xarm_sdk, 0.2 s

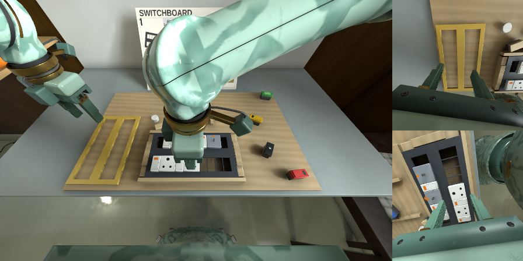R 354 12 912, 0 -1 -100, -100 0 0, 54. L 461 302 928, 0 0 -100, -26 -97 0, 60. Base. Head 0 54. Camera 216 0 1198, 58 0 -81, 0 -100 0
right.set_servo_cartesian([354.3, 12.1, 911.9, 179.8, -0.4, -89.9])
right.set_gripper_position(416)
left.set_servo_cartesian([460.9, 302.3, 928.4, 179.8, -0.2, -14.8])
left.set_gripper_position(463)
base.move(0.0, 0.0, 0.0)
head.move(0.0, 54.4)

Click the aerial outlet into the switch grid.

right.set_servo_cartesian([354.3, 12.0, 911.8, 179.9, -0.4, -89.9])
left.set_servo_cartesian([461.0, 302.2, 928.4, 179.8, -0.2, -14.8])
base.move(-18.7, 0.7, 0.0)
